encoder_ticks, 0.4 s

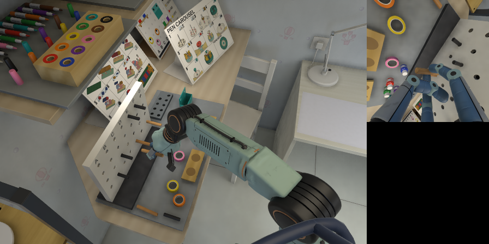R joints 16 0 91 20 55 -36, 521 -77 158, 44 11 -89, 87 20 45, 18, tips 0 28 101, 12 4 147, -11 3 147. Torso joints 117. Camera 155 264 938, 36 -51 -78, -84 -53 -4
2230,2044,3088,2273,2671,1638,18,0,28,101,12,4,147,-11,3,147,117

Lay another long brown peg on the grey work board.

2275,2089,3193,2315,2573,1530,4,0,28,101,1,2,143,-1,1,142,117
